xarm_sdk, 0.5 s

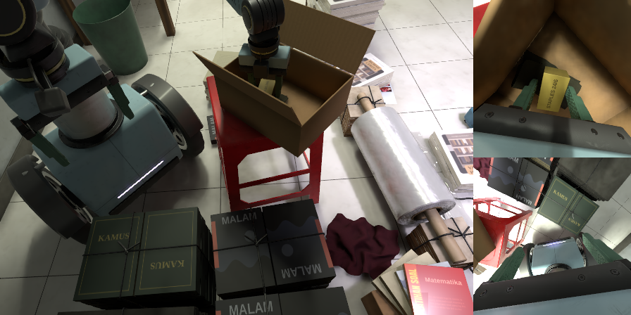R 380 -41 652, 0 0 -100, 0 -100 0, 110. L 387 354 453, 1 0 -100, 88 47 1, 54. Camera 767 -70 979, -46 35 -82, 72 69 -11
right.set_servo_cartesian([380.4, -41.3, 652.3, 180.0, 0.0, 0.0])
right.set_gripper_position(850)
left.set_servo_cartesian([387.4, 353.9, 452.8, 179.6, 0.5, 117.8])
left.set_gripper_position(419)

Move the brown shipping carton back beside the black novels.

right.set_servo_cartesian([380.5, -41.2, 652.3, 180.0, 0.0, 0.0])
left.set_servo_cartesian([384.2, 354.8, 502.9, 180.2, 2.5, 114.2])
left.set_gripper_position(336)
